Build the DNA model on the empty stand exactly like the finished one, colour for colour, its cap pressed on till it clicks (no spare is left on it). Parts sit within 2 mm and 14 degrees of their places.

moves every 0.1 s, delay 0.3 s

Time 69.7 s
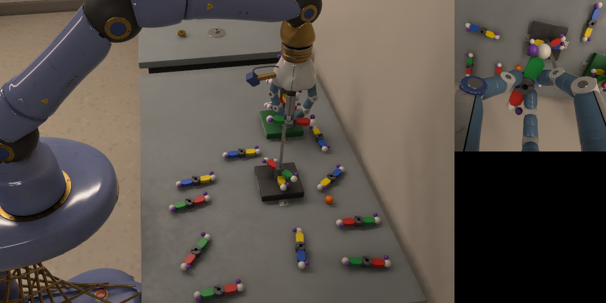C544 R533657440500600495520505598019t500482646i515508645m485509645e455586421

R498504513
R499504508
R500505505
hold
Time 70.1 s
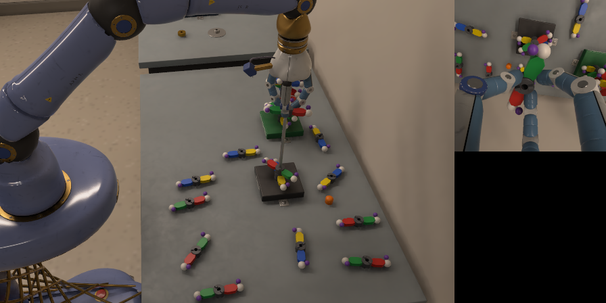C544 R533658449500600495521504598019t500482646i515508645m485509645e455587425

hold
hold
R499501500499501501500
R499504501499502501500
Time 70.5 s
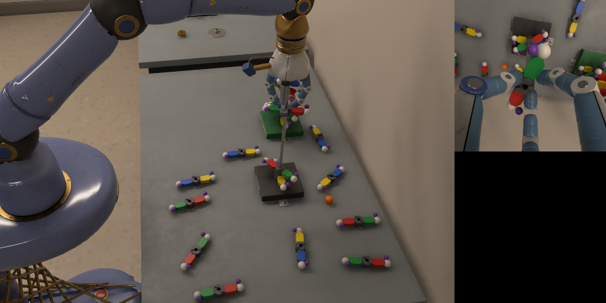C544 R532660452500600496521504598019t500482646i515508645m485509645e456588426

R500505501
R501505500
R501506500
R500506500
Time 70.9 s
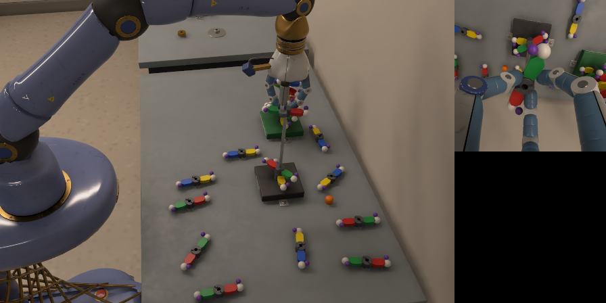C544 R532661452499600495523505597019t500482646i515508645m485509645e456588427

R500505500
R500505499
R500506499
R500506500
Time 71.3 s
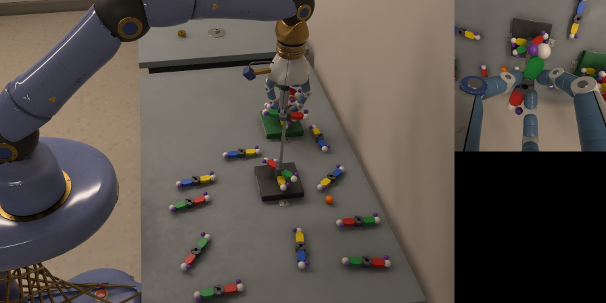C544 R532664452499600495523505597019t500482646i515508645m485509645e457589427

R500506500
R500505500
R500503500
hold
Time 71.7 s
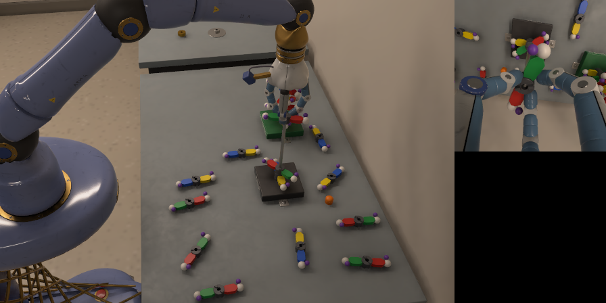C544 R532667452499600495523505597019t500482646i515508645m485509645e457589427

hold
hold
R500502500
R500505500499500500500
R500509499
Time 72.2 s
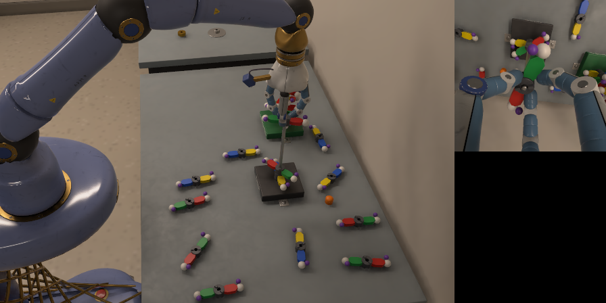C544 R532668452499600495523505597019t500482646i515508645m485509645e457590427

R499512500
R500514500
R500516500
R500517500
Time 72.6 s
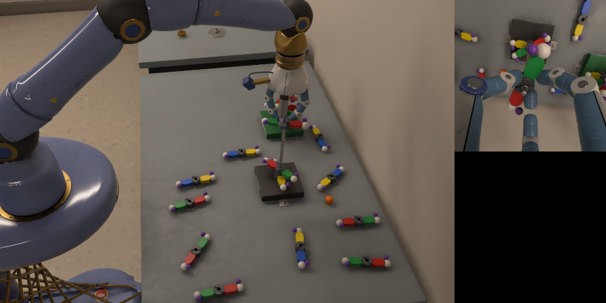C544 R532671452499600494523506597019t500482646i515508645m485509645e458590427

R499516499
R499515499
R500514499
R500512499
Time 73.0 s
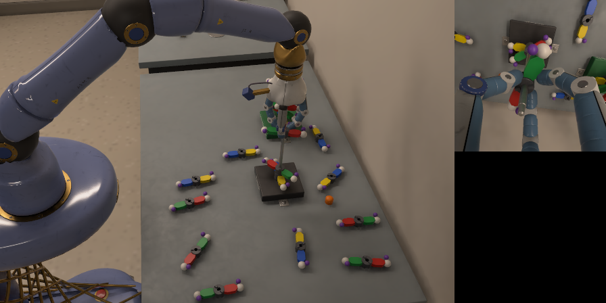C544 R532678452499600494523506597019t500482646i515508645m485509645e459592428

R500509499
R500507499
R500505499
R500503499
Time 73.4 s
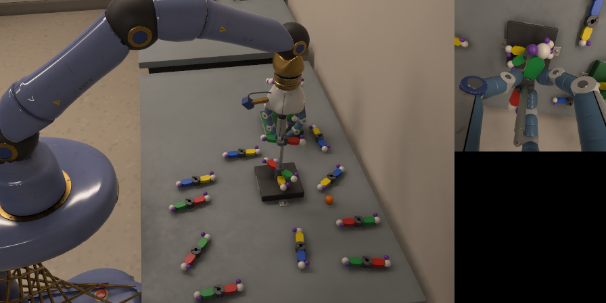C544 R532683452499600494523506597019t500482646i515508645m485509645e460593428

hold
hold
hold
Rt500505498i501498500m499496499
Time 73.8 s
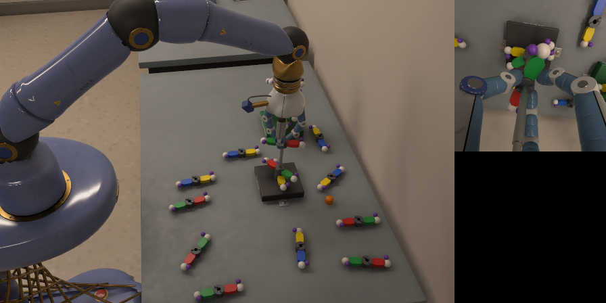C544 R532685452499600494523506597019t500482646i515508645m485509645e461594428

Rt500504499i502499501m498497500
Rt500503499m498498500
Ri502499501m497498501
Rt500502499i502499500m497499500
Ri502500500m497499501
Rt500501500
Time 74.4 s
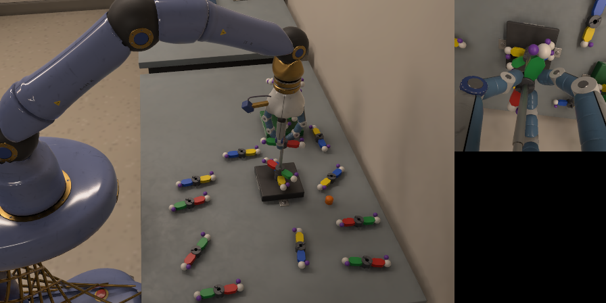C544 R532685452499600494523506597020t500482646i516509646m485510645e461594428

hold
Ri501499500m498499500
Rt500501500i500499500m500499500
Rt500500499i500500499m499500500
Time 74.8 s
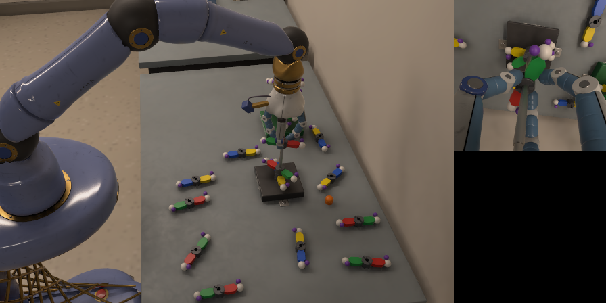C544 R532685452499600494523506597022t500482646i517510646m484511646e461594428

Rt500499500i501501500m499501500
Rt500498500i502501500m497501500
Rt500497500i503501500
Rt500493500i506503500m493503500
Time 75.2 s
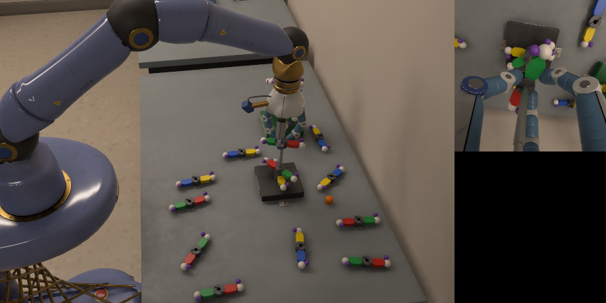C544 R532685452499600494523506597022t500481646i517511646m484511646e461594428

Rt500488500i510505501m486506501
Rt500489500i510505501
Ri506503501m493503501
Rt500497500i503501500
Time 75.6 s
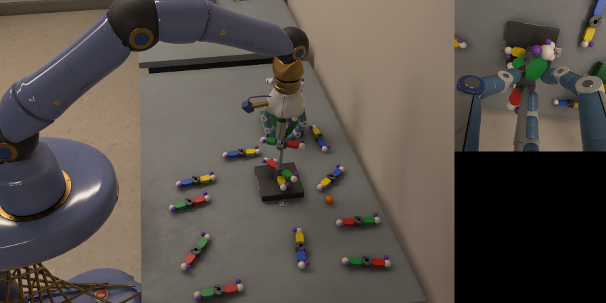C544 R532685452499600494523506597027t500479646i519512646m482512645e461594428

hold
hold
hold
hold
hold
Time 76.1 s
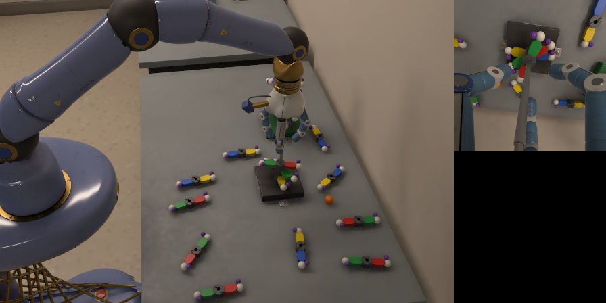C544 R532685452499600494523506597052t500466646i529517646m470517647e461594428

R499499495e497498501
R498498488
R497498480
R496498473501501500500
R494498467
R492498462501500500500
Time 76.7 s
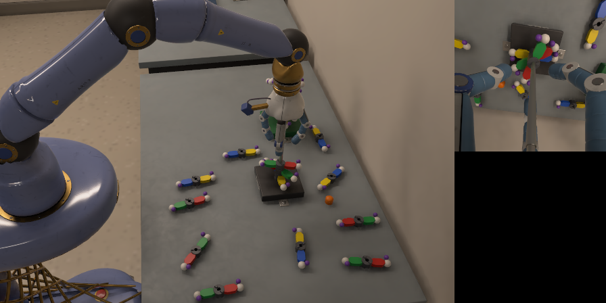C544 R532685448499600494523506597052t500466646i529517646m470517647e460593428

R489500459501499501500
R485503458501497501500
R481508459501494500500
R479513460501491500500
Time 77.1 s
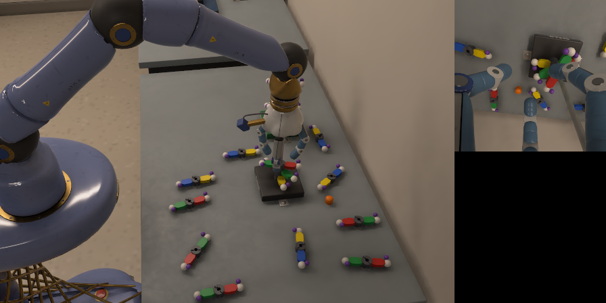C544 R529684433500600496523504597052t500466646i529517646m470517647e457588420

R478517462500489501500
R478520464500488501500
R477521466500487500500
R477521466500488500500
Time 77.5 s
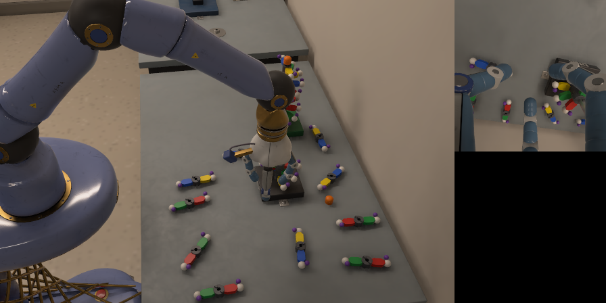C544 R521689416500600497513503599052t500466646i529517646m470517647e452583410

R477519465500490500500
R477517463500491500500
R476514461500493500500
R476511461500494500500
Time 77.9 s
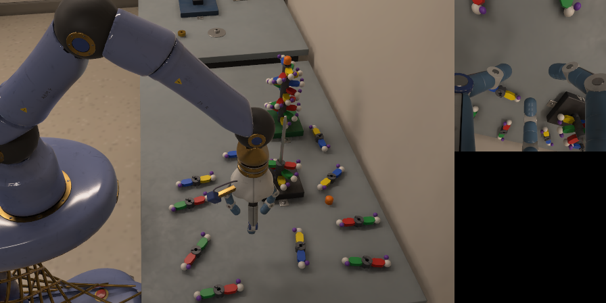C544 R512698401500600498495502600052t500466646i529517646m470517647e449581402

R479509464500495500500
R481509467499496501500
R484513473499497501500
R488517478500497500500
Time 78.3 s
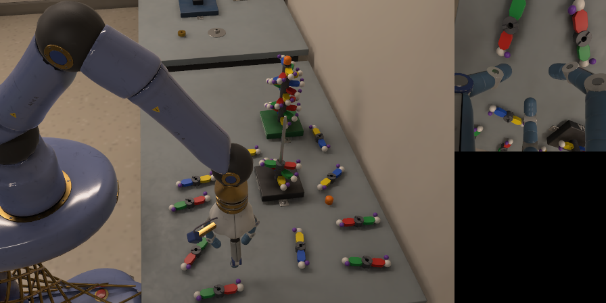C544 R502704385501600498484502599052t500466646i529517646m470517647e446581392

R493521487
R498522496
R500520500
R500516500
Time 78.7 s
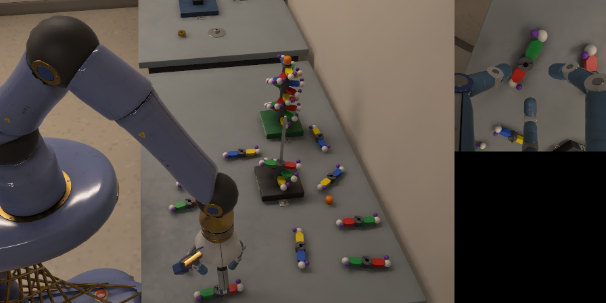C544 R496710374500600498480502598052t500466646i529517646m470517647e445582385

R500511500
R501507500
R501504500
hold
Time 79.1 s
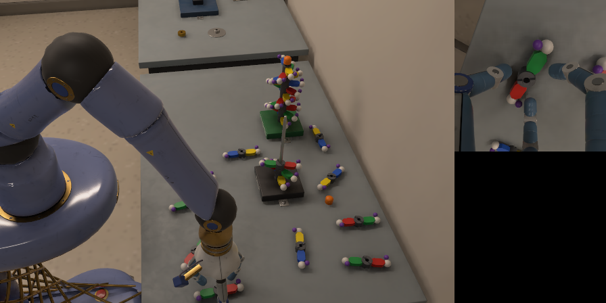C544 R495718373500600498480502598052t500466646i529517646m470517647e449587383

hold
hold
Rt500504500i496498500m505497500
hold
Rt500504500i496498500
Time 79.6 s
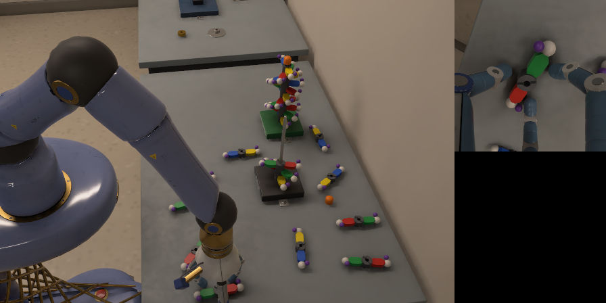C544 R496720373500600498480502598052t500466646i529517646m470517647e450589383

Rt500504500i496498500m505497500
Rt500504500i496498500m505497500
Rt500504500i496498500
Rt500504500i496498500m505497500
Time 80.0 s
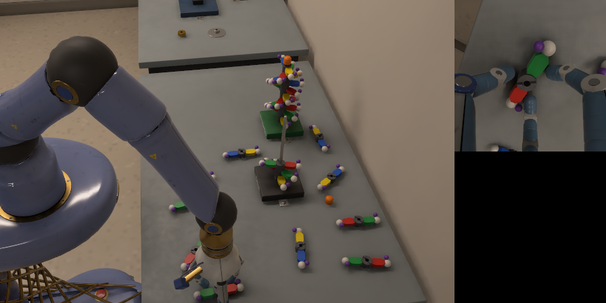C544 R496720373500600498480502598042t500471646i525515646m475515647e450589383

Rt500504500i496498500m505497500
Rt500504500i496497500m505497500
Rt500499500i496497500m502498500
Rt500499500i496497500m500500499
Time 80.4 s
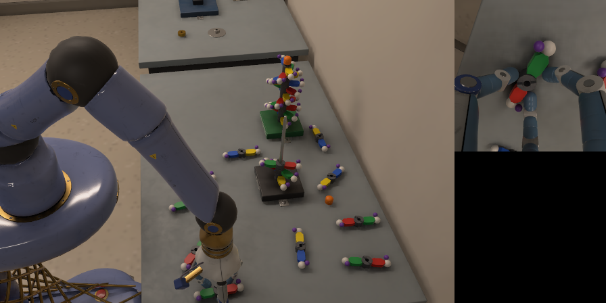C544 R496720373500600498480502598031t500476646i521512646m480512647e450589383

Ri495497500
Ri495497500
Ri495496500
Ri495496499
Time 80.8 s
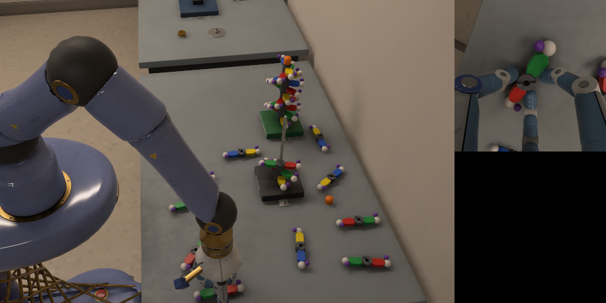C544 R496720373500600498480502598027t500475647i517510647m482510647e450589383

Ri495496499
Rt500503499i497497498m501499499
Rt500507498i494496497m505496498
Ri496497497
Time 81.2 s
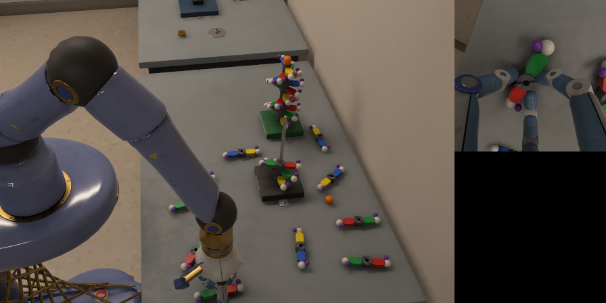C544 R496720373500600498480502598024t500475647i512508647m482511646e450589383

R499499500t500505498i498497498m503497499
R499497500
R500495500i499496498
R501493500
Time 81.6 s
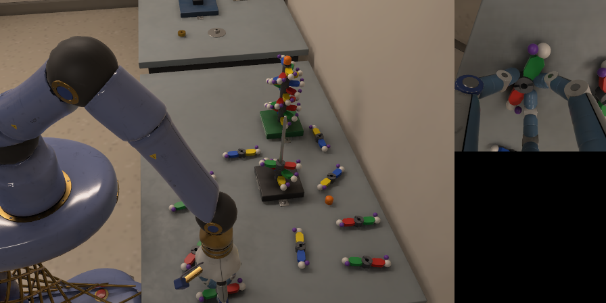C544 R496720373500600498480502598018t500477646i509507646m485509645e450589383

R501492500
R500491501
R500492501i499495499
R500493501
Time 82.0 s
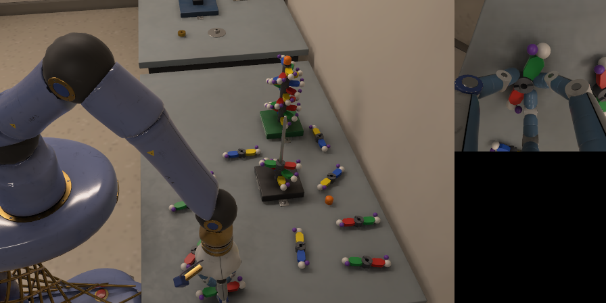C544 R496718373500600498480502598018t500477646i509507645m485509645e449587383

R500495500
R500497500
hold
hold
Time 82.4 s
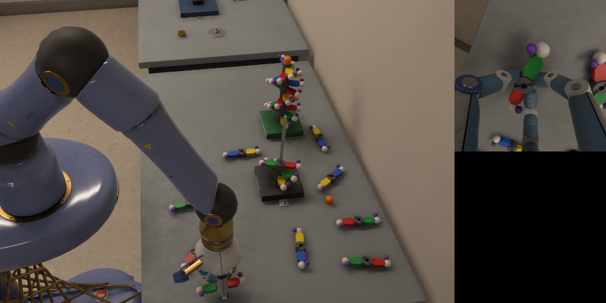C544 R496714374501600498480502598018t500477646i510506646m486509645e447585384

hold
R500495500t500506498i499496499m500498500
R500489501
R500483503500499500500
R501479505
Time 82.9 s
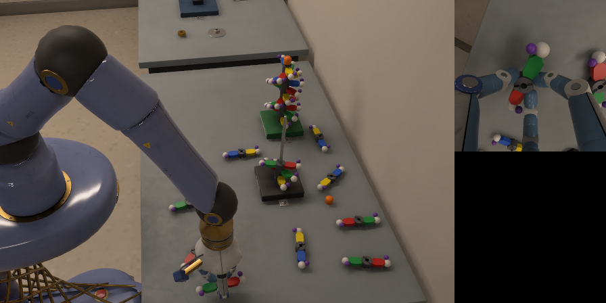C544 R496714374500600498480502598018t500477646i510506646m486509645e447585384

R503474509500498500500
R506470513
R509468518500498500500m500497499
R511467522500497500500t500507497i498495498m501496498
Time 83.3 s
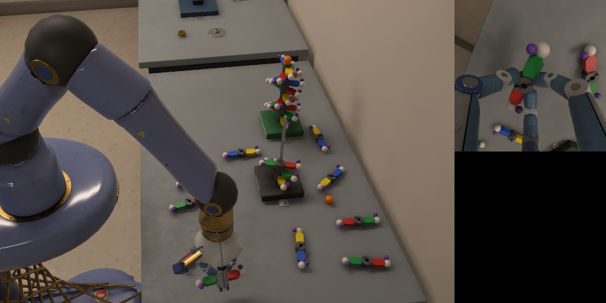C544 R496707375501600498479502598018t500477646i510506646m485509645e443581386

R512467525
R514468528501498499500i497494498m502496499
R514471529501497499500i498494498
R515472530500497500500
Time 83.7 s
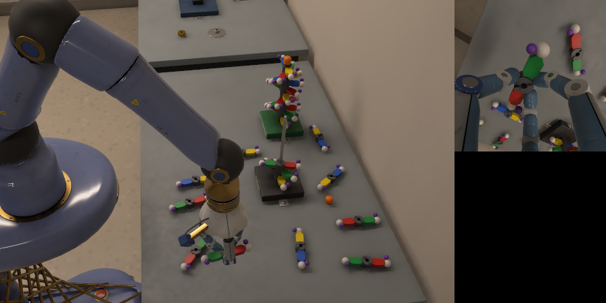C544 R500694382501600497476503597018t500477646i510506646m486509645e438576391

R515474530500498500500t500506498i499495499m500497499
R515475532500498500500t500505498i500496499m499497499
R515476533501497500500i500497499
R516477533501497499500t500506498
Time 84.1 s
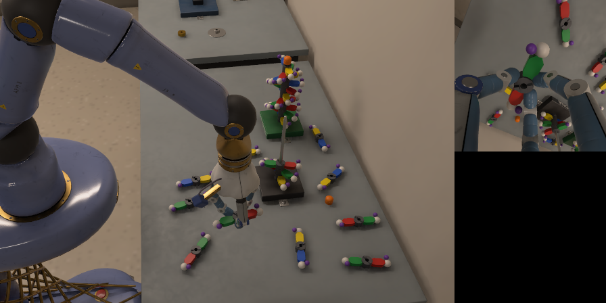C544 R506681395502600497472503596018t500477646i509506646m486508645e436572397

R516478533500498499500i499496499
R516479534500498500500
R517481535500498500500
R517483535500498499500
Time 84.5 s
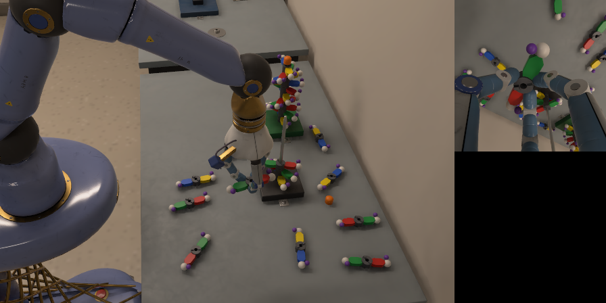C544 R512670409503600498469503595018t500477646i510506646m485508645e436572402

R516484536500498499500
R515486536501498499500
R515491534501498499500
R515496532
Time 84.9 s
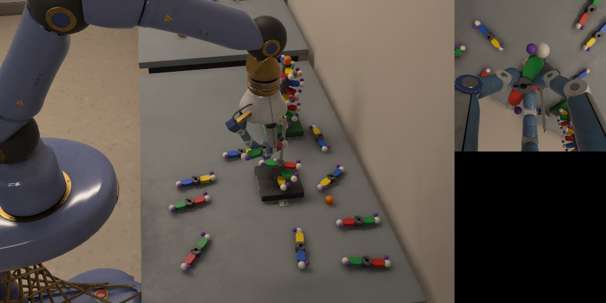C544 R520662424504600497466504594018t500477646i509506646m485508645e441574407

R514499528500499500500
R512500525500499500500
R510500522500499499500
R508501519500499499500
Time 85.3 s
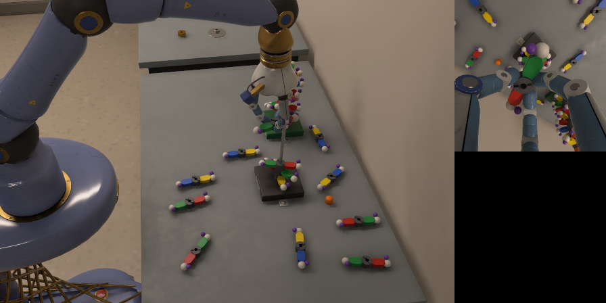C544 R526658439504600498464503593018t500477646i509506646m485508645e447579413

R507503515
R505504512
R503505508
R502504504
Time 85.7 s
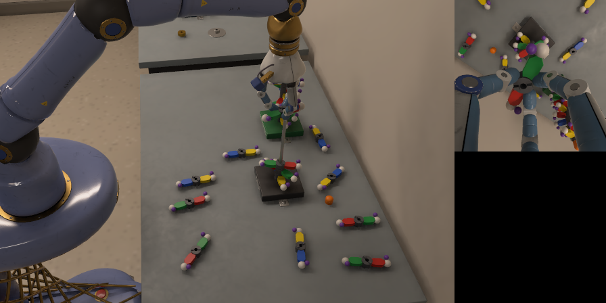C544 R531658448504600497462504593018t500477646i509506646m485508645e453584418

R501503501
hold
R500500500
hold
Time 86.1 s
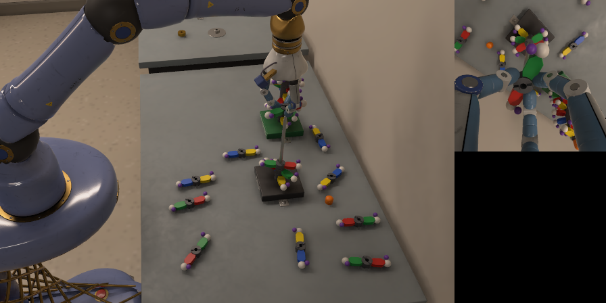C544 R532660452504600498462504592018t500477646i509506646m485508645e455586421

hold
R500502500499499500500
R500503500498498500500
R500505500498498501500
R500505500498499501500
R500506500
